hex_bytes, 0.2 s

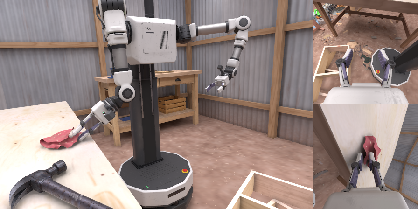R -286 230 626, -74 57 -36, -52 -82 -25, 16. L 333 183 1137, -69 43 -59, -65 0 76, 70. Camera 1035, -1 22 98, 100 6 0

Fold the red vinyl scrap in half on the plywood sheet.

8007C773A800800800CD2800800800800800800453
